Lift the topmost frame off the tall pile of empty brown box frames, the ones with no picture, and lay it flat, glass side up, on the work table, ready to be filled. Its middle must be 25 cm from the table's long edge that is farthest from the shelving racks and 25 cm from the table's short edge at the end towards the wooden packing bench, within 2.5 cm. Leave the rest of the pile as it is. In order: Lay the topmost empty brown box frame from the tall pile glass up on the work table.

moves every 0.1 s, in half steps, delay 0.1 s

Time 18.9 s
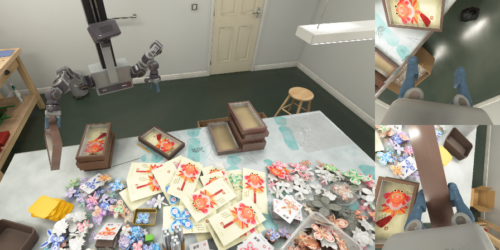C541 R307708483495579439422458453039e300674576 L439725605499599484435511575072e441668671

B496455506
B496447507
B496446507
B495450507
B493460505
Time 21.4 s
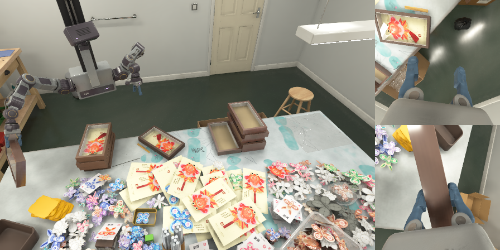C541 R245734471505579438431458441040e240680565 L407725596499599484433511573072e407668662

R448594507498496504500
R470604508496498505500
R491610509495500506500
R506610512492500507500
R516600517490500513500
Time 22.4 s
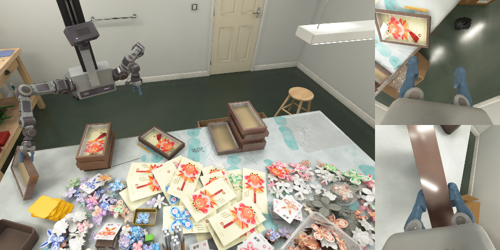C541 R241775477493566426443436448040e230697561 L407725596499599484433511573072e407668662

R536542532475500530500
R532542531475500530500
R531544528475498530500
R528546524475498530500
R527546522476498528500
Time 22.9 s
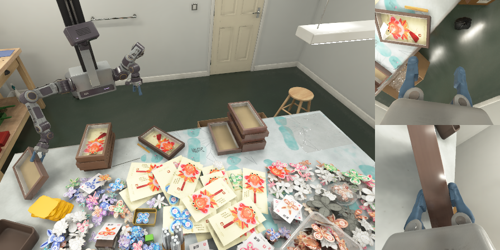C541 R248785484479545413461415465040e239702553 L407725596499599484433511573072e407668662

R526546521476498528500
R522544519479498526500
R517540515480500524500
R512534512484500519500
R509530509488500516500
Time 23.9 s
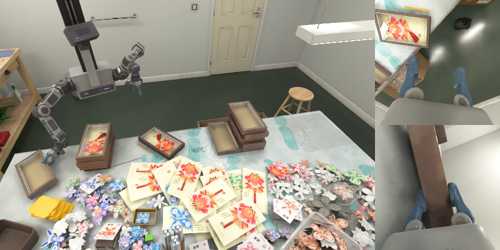C541 R254798489470515406487401489040e251728548 L407725596499599484433511573072e407668662

hold
R500502500503498499533
hold
hold
hold
hold
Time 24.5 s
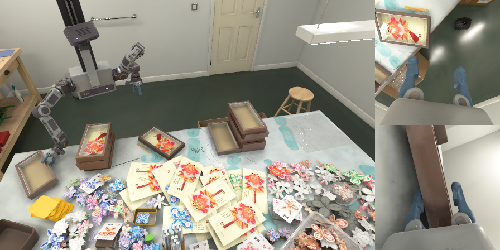C541 R254799489471516406487402488058e251727548 L408725596499599484433511573072e407668662

hold
hold
hold
R502500501
R503500504501500498500
R507500508504500497500
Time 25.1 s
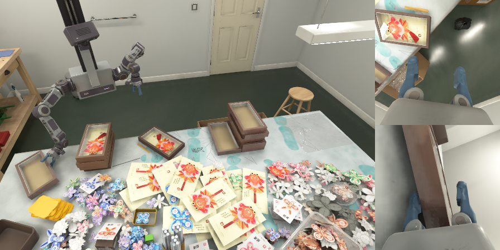C541 R255799489471516406487402487072e251727548 L407725596499599484433511573072e407668662

R514500513504500495500
R516500517504500495500
R520500518504500495500
R522500519505500494500
R523500522507500494500
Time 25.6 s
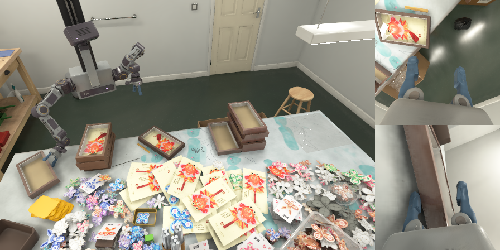C541 R258799492471520406484403484072e249727548 L407725596499599484433511573072e407668662

R520498527508500493500
R520494534511500492500
R518480537518500491500
R514462535528498493500
R513446533534496494500e413476539
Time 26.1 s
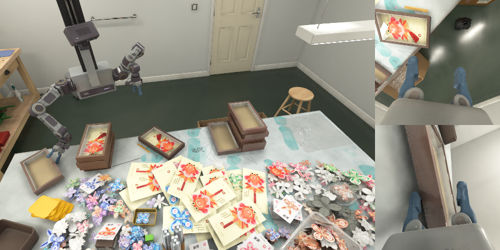C541 R262797499473530409478406475072e244725549 L408725596499599484433511573072e407668662

R513436528539494496500e415498544
R510428525541494497500e440508534
R506420520543494498500e468494520
R501418521542496500500e494462504
R499422522542498500500e507422494
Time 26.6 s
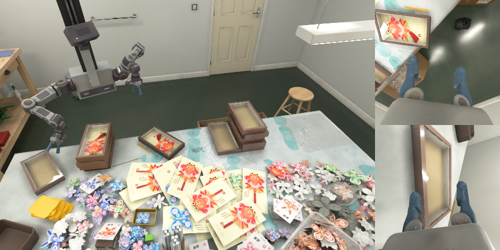C541 R265782506479557421477418447072e229723557 L408725596499599484433511573072e407668662

R500432520537498502500e510410498
R499448515529500500500e507422503
R499466511520500500500e505450504
hold
hold
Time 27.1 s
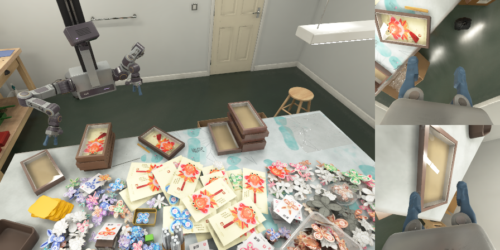C541 R266770509481573435478432430072e229708558 L407725596499599484433511573072e407668662

hold
R499500502
hold
hold
R503512495504500500460
R507528490510500498460e515494492
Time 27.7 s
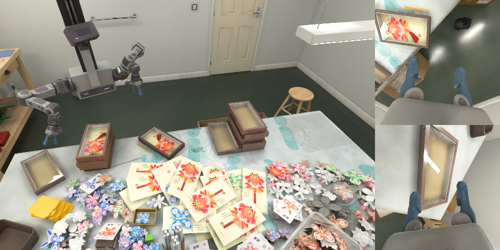C541 R266770509480574436478433429072e229707558 L407725596499599484433511573072e407668662

R514554480515500496460e524490487
R519572474520500494500e534496480
R521586470524500491460
R522590473524498491460
R517584479519498493460
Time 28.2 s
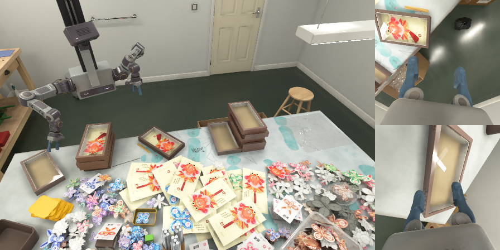C541 R269782505482582445476442422050e235707554 L407725596499599484433511573072e407668662

R510576487512498494460
R505566494
R503560499
R500556500
R498552499
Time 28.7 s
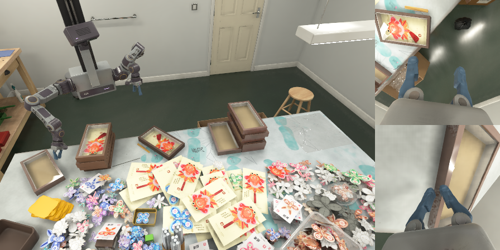C541 R271798502485587453475450417005e242713550 L407725596499599484433511573072e407668662

R494542495500500500500
R491528491
R486514487
R484504486
R481502484
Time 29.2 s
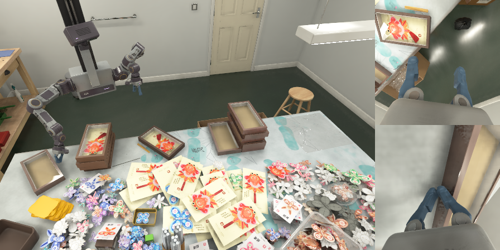C541 R270807501485587453475450417000e244717549 L407725596499599484433511573072e407668662

R481500484
R482500483
R484500483
R488498488
R492498494
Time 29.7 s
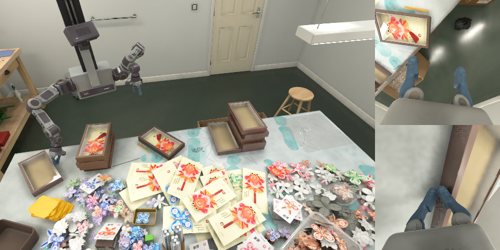C541 R266807497485587453475450417000e242717550 L407725596499599484433511573072e407668662

R498496499
R505492504500500500514
R513476510500500500510
R517458515500500500536
R518432517
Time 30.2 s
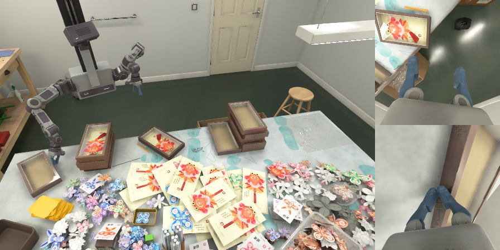C541 R266805497485587453475450417000e242716550 L407725596499599484433511573072e407668662

R516414514500500500540
R514402513500500500540
R513402510500500500540
R509418509502500501540
R506442505502500501539
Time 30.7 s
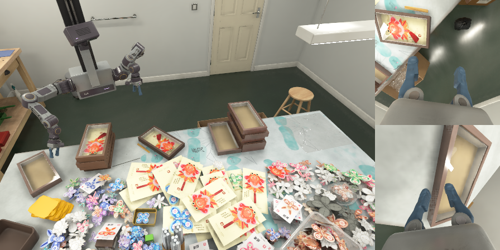C541 R269787500486587452475450417033e237708553 L407725596499599484433511573072e407668662

R504468502
R502486501
hold
hold
hold
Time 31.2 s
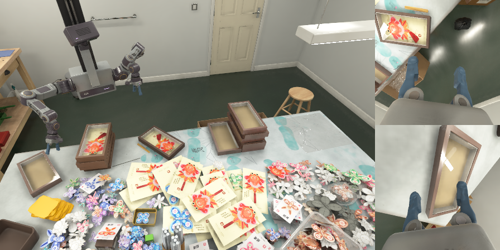C541 R270779501486587453475451417072e237704554 L407725596499599484433511573072e407668662

hold
hold
hold
hold
hold
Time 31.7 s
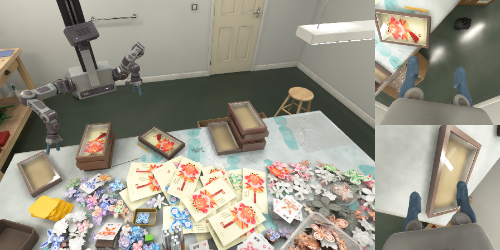C541 R270779501486587453475451417072e237704554 L407725596499599484433511573072e407668662

hold
hold
hold
hold
hold
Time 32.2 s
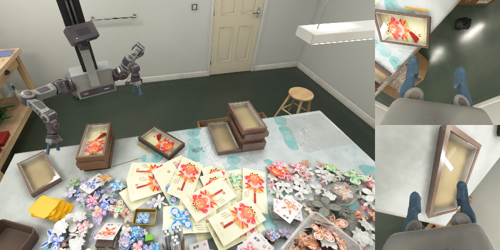C541 R270779501486587453475451417072e237704554 L407725596499599484433511573072e407668662

done
